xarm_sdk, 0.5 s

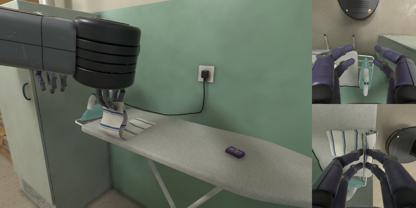R 588 -174 1017, 14 1 -99, -99 -1 -14, 0, tips 22 -7 178, 22 10 177, -22 10 178, -22 -10 177. L 477 89 1076, 0 0 -100, 0 100 0, 55, tips 22 37 176, 22 -37 176, -22 -37 176, -22 37 176. Camera 67 -763 1240, 79 55 -27, 58 -82 1
right.set_servo_cartesian([588.1, -174.4, 1016.8, -171.9, 0.4, -89.3])
right.set_gripper_position(0)
right.move_thumb(22.0, -7.4, 177.6)
right.move_index(22.1, 10.3, 177.0)
right.move_middle(-22.1, 10.0, 177.6)
right.move_ring(-22.1, -10.0, 177.1)
left.set_servo_cartesian([477.3, 88.9, 1075.9, 179.9, 0.1, -179.9])
left.set_gripper_position(310)
left.move_thumb(22.0, 37.2, 175.8)
left.move_index(22.1, -37.2, 175.9)
left.move_middle(-22.1, -36.9, 175.6)
left.move_ring(-22.1, 37.2, 175.5)

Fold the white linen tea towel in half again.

right.set_servo_cartesian([621.9, -175.2, 1019.8, -172.0, 0.1, -89.3])
right.move_thumb(22.0, 5.2, 171.7)
right.move_index(22.1, -7.0, 169.6)
right.move_middle(-22.1, -7.1, 169.8)
right.move_ring(-22.1, 6.3, 169.7)
left.set_servo_cartesian([477.3, 89.0, 1075.7, 180.0, 0.1, -179.9])
left.set_gripper_position(312)
left.move_thumb(22.0, 36.6, 175.8)
left.move_index(22.1, -37.4, 175.9)
left.move_middle(-22.1, -36.4, 175.6)
left.move_ring(-22.1, 36.6, 175.5)
